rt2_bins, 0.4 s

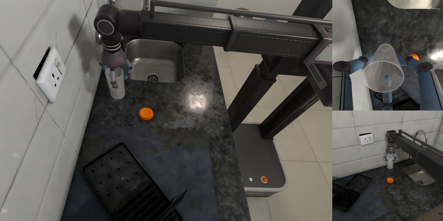R 30 -925 154, 0 0 -100, 50 86 0, 58, tips 0 -45 147, 28 17 146, -28 17 146. Camera 576 -786 735, -57 8 -82, 0 99 10

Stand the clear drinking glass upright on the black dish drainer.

0 243 133 128 128 128 128 178 128 128 128 129 128 128 127 128 128
